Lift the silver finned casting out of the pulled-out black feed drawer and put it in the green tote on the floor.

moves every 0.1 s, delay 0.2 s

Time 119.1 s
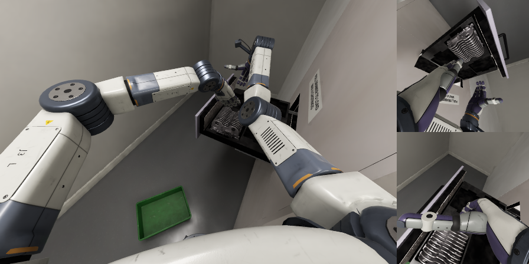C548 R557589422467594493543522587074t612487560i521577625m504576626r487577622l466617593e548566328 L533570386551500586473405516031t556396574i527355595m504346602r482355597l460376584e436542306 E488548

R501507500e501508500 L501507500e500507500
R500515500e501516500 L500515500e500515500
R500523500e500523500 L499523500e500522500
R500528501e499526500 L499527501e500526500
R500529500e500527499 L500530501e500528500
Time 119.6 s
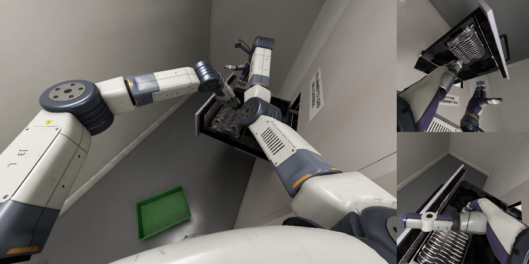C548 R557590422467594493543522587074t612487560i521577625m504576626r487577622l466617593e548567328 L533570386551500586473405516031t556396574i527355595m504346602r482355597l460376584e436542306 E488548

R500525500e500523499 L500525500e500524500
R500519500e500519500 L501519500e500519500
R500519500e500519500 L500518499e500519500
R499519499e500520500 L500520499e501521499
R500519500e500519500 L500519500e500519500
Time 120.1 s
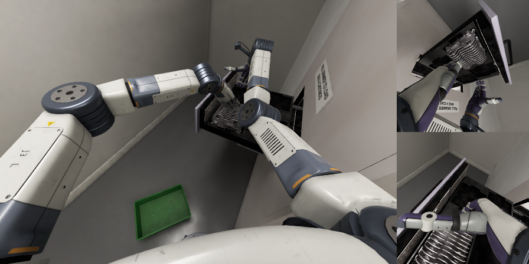C548 R557591422467594493543522587074t612487560i521577625m504576626r487577622l466617593e547567327 L533572386551500586473405516031t556396574i527355595m504346602r482355597l460376584e436543306 E488548

R500518500e500518500 L500518501e500518500
R500517500e500517500 L500517500e500516500
R500516500e500517500 L500517499e500516500
R500516500e500517501 L500515500e500517500
R500512500e500515501 L500512500e500515500
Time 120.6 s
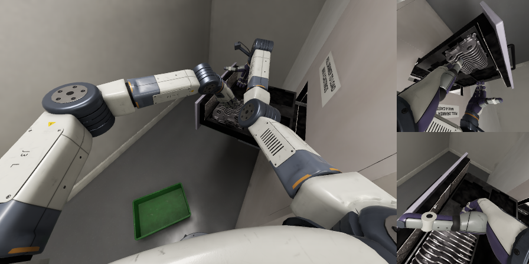C548 R557591422467594493543522587074t612487560i521577625m504576626r487577622l466617593e547568327 L533572386551500586473405516031t556396574i527355595m504346602r482355597l460376584e436543306 E488548

Le501508500
hold
hold
hold
hold
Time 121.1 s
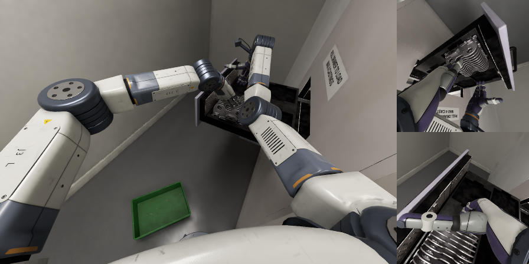C548 R557589422467594493543522587074t612487560i521577625m504576626r487577622l466617593e548566328 L533569386551500586473405516031t556396574i527355595m504346602r482355597l460376584e436542306 E488548

R500509500 L500509499
R500517499 L501517498
R499527497 L501526497
R499532497500500501500 L502531496
R499536496 L502535496
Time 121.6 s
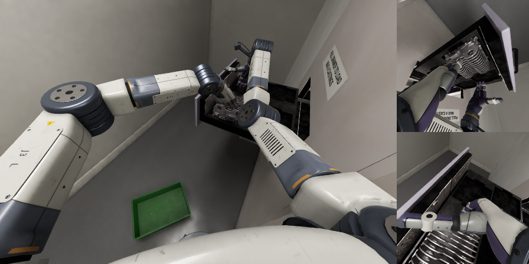C548 R557594422467594493543522587074t612487560i521577625m504576626r487577622l466617593e547570327 L533575386551500586473405516031t556396574i527355595m504346602r482355597l460376584e436545306 E488548

R499534496 L502534498e502531500
R498530496 L502530501e503529499
R498525496 L502525502
R498519495 L503518505500499500500
R497514493 L504513507
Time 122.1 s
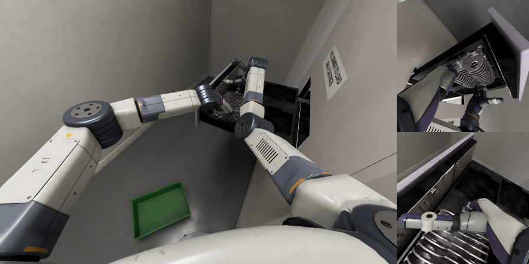C548 R556610420466594493543522587074t612487560i521577625m504576626r487577622l466617593e546580323 L535590385551500586473405516031t556396574i527355595m504346602r482355597l460376584e437557306 E488548

R496508493 L506506510
R495503493 L506502511
R496501494 L506501512m500502502
R497502495i499498500m500499499 L507501514
R497503496i499494499m500495498r500497499 L509501516i500501502r500502502
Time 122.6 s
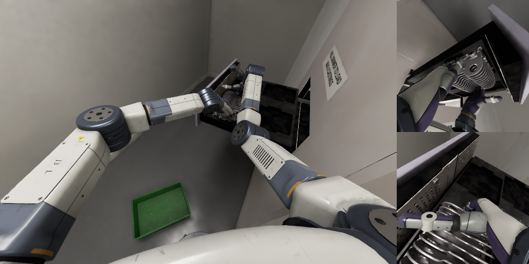C548 R555613417467594494544521587077t612487560i522580626m504580626r487579622l466617593e544586321 L537594389551502586474405518033t556396574i527354595m504342596r482354596l460376584e442558307 E488548

R496503495i499490499m500491497r501494499 L509501517i500502502m500507509
R496504495i499486498m500486497r501489498 L509501518m501509511r501504504
R496504494r501486498 L508501518m501510513r501503504
Rr500487498 Li501505505m501512515
Rr500487498 Li501507509m501513516
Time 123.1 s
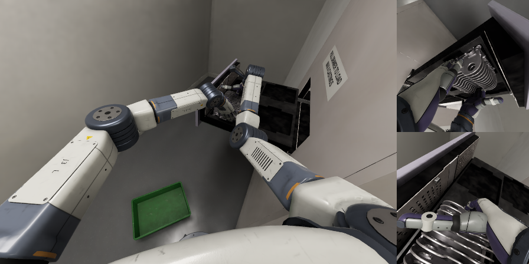C548 R555613416467594495543520588081t612487560i521582626m504583626r488582622l466617593e543587320 L540594392553508584477406524036t556396574i526351590m504340592r482351592l460376584e448558306 E488548

Li501509511r501505507
Li501509511m501514517r501506508
L503500514509495496500i501510511m501515518r501507509
Li501510512m501516519r501508509
Li500510511m501518519r501507509
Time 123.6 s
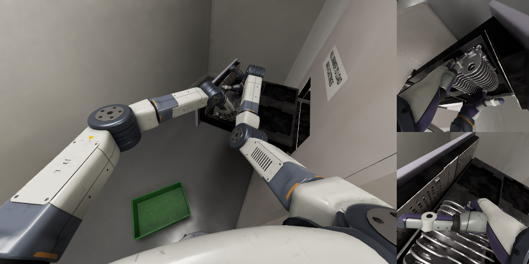C548 R554613416467594495543520588080t612487560i521582625m504583626r487582622l466617593e543587320 L540595391554510584478406525034t556396574i527353592m504341594r482352594l460376584e448558306 E488548

Li500510511m501518519r501508509
L504498516i501509510m501519519r501509510
R495503494 Lm501518518r501509509
Lm501519519
R495501494 L503495518i500509510m501519519r501508508
R495499494 L503493518m501520519
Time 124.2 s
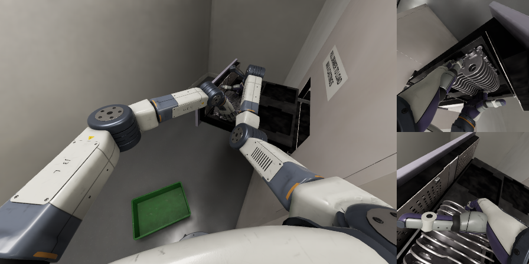C548 R554613416467594495543520588081t612487560i521582625m504583626r487582622l466617593e543587320 L540595391555511583479406526032t556396574i527355595m504343598r482355597l460376584e448558306 E488548

R495496494 L503491518i500510511m501521520
R496493494 L503487517
R496489494 L503483516i500511512m501522521r501509509
R496486494 L502479516m501523522
R495484494 L502478516i499512513
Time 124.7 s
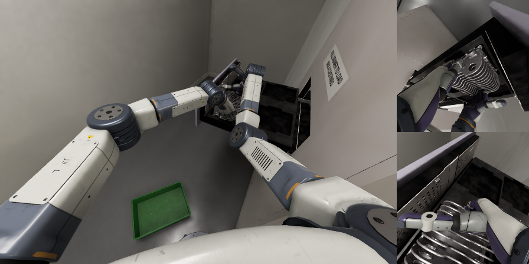C548 R554612415467594493543521588081t612487560i521583625m503583626r487582622l466617593e542586319 L540594390554511583479406526033t556396574i528354594m505342597r483354596l460376584e448557305 E488548

R495488494 L501481516m500525523r500510510
R495492494
Li499513513m500526524
Li499513513m500527524
L502489516i499514514m500528525r500511511
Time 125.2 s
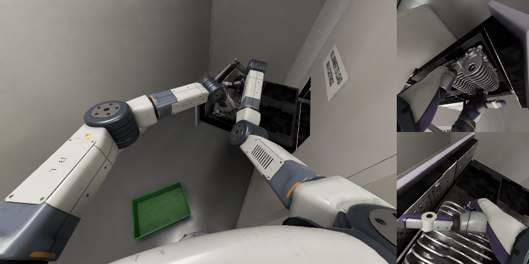C548 R554608415467594494543521588081t612487560i520583625m503583626r487582622l466617593e542584320 L540591390554511583479406526033t556396574i527354594m505343597r482354596l460376584e447555306 E488548

Li499515515m500529525
R494495492 L502487516i499516515m500530525
R493494490 L502486516m501531526
R492494489m501485497 L502485517i499516515m501531525r501510510
R491495489 L502485517m501531525
L502485517
Li500516515
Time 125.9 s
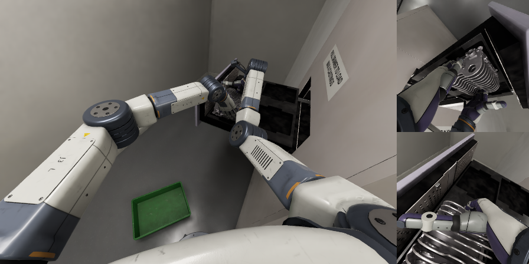C548 R554607415467594494543521588083t612487560i521585625m504585626r487585622l466617593e541585320 L540590390554512583480406527031t556396574i526356596m504344599r482356598l460376584e447555306 E488548

L502487518
hold
Li499517515r501509509
R494496490 L502486518
R493493489 L502483517r501508509
R492488488 L502476517i500517516
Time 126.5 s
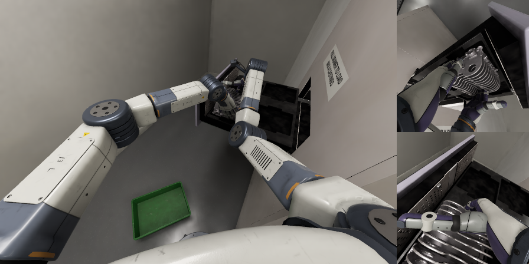C548 R554607414467594494543520588084t612487560i521585625m504586626r487585622l466617593e541585320 L540590390554512583480406527031t556396574i527356596m504344599r482356598l460376584e447554306 E488548

R492481487 L501470516r502508508
R493475486 L502463515i500518516
R495469485 L502459514
R497466485 L502455513
R497464484 L501454512i501520517
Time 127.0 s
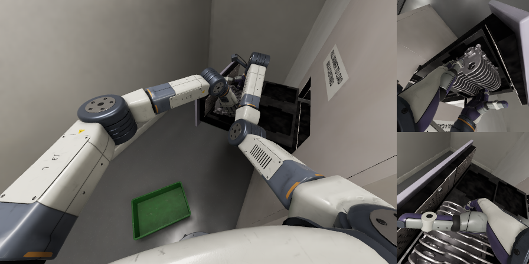C548 R553598413467594495543520588085t612487560i521586625m504588627r488587622l466617593e540582321 L541581388555512583479406528031t556396574i526355595m503344599r482356599l460376584e447550306 E488548

R496464484 L499454512i501520518m503531525r503507507e500479499
R493464485 L497454513r503506506
R491464486 L495455514i501520518m504531524
R490467486 L494460515
R491472487 L494465516i501521518r503505505
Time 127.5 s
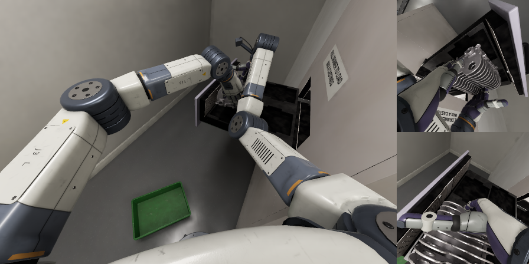C548 R553582410467594494543520588085t612487560i521586625m504588627r488587622l466617593e540575324 L541564386555512583478406528031t556396574i526355595m503345599r482357599l460376584e445540305 E488548

R491478488 L495470517m504530524
R492485489 L496476517i502521518r503505504
R493491489 Lm504530524r503504504
L498487518i501521518
Li501522518m504530524
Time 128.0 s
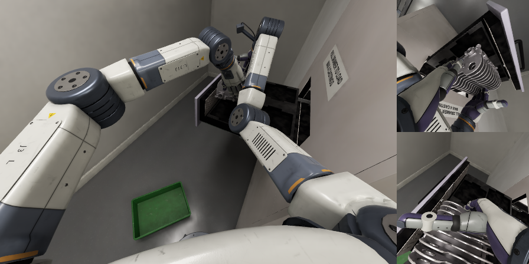C548 R552573409467594494543520588085t612487560i521587625m504588627r488587622l466617593e540570325 L539556385555512583479406528031t556396574i527356596m504345600r483357599l460376584e444536305 E488548

hold
R493497490 Li500522519m504530524r501504504
R492495489 L500490519
R492494488 L501491519r501503504
Li500523519m503529524
L499489519r500504504
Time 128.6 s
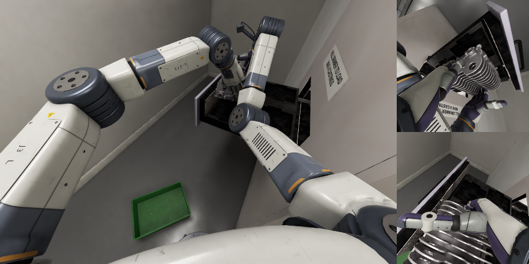C548 R552573409467594495543520588086t612487560i521587625m504589627r488588622l466617593e540570325 L539556385555513583479407528031t556396574i528355595m505345599r483356598l460376584e445536305 E488548

Li499524520
Lm503530525r500503504
Li499525521r500504504
B500500503
Li500526521m503531525r500503503 B500500513
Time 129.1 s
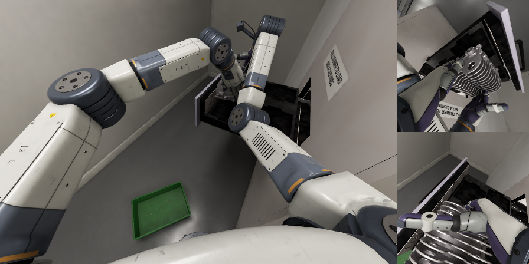C548 R552572409467594495543520588086t612487560i521587625m504589627r488588622l466617593e539570325 L539557385554513583479407528032t556396574i527355595m505344598r483354597l460376584e445536305 E488548

Lr501504505 B500500528
Li500527521 B500500544
Lm503532525r501505505 B500500557
Li500527521r501504504 B500500566
Li500527521 B500500573
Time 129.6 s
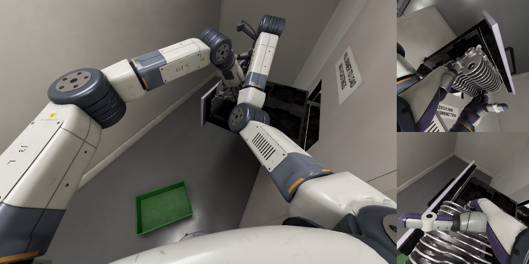C548 R552572409467594495543520588086t612487560i521588625m504589627r488589622l466617593e536570326 L539557385554513583479406528031t556396574i527356595m504344599r482355598l460376584e442536304 E488548

B500500577
Ri499480499 B500500577
B500500575
Li500526521m504530524 B500500569
Lr500503503 B500500561
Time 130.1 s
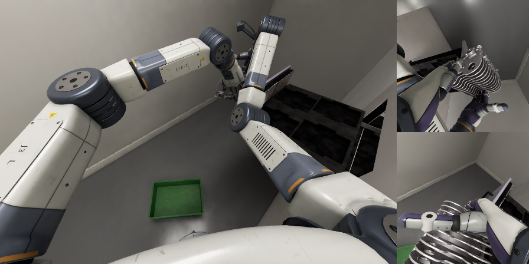C548 R552572409467594495543520588087t612487560i521588625m504589627r488589622l466617593e537570326 L539557385554513583480406528030t556396574i527356596m504345600r483356598l460376584e443536303 E488548

B500500548
L502487518 B500500533
B500500519
hold
hold
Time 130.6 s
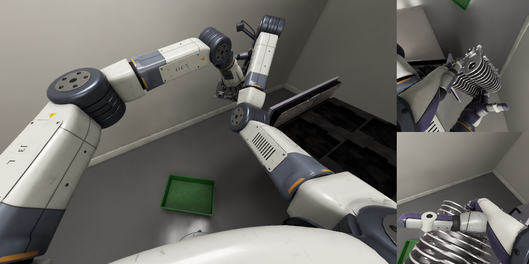C548 R552572409467594495543520588087t612487560i521588625m504590627r488589622l466617593e540570325 L539557385555513583479406528031t556396574i527356596m505345599r483355598l460376584e445536305 E488548

Li499527521
hold
Lm503531524
hold
hold
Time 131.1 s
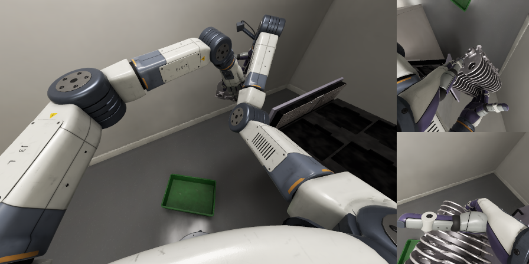C548 R552572409467594495543520588087t612487560i521588625m504590627r488589622l466617593e539570325 L539557385554513583479406529031t556396574i527356596m504345599r483356598l460376584e445536305 E488548

hold
hold
R493500489 L499489519m503530524
R492503489e495506499 L499492519e501505500
R492507489e495510499 L499496519e501509500
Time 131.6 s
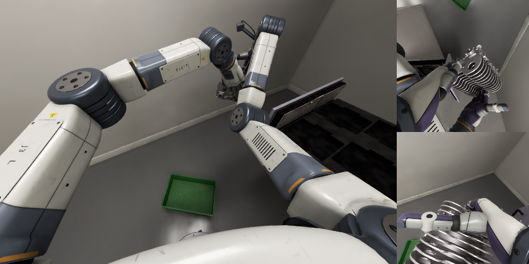C548 R552572409467594495543520588087t612487560i521588625m504590627r488589622l466617593e539570325 L540557385554513583479406529031t556396574i527356596m504345600r482356598l460376584e445536305 E488548

R493511489e495514499 L499500519e501514500
R493514490e496517499 L499503520e502517500
R493517490e496521499 L499506519m504530524e502521500
R493520490e496524499 L499509519i500527521e502524500
R493523489e495526499 L499512519e501526500
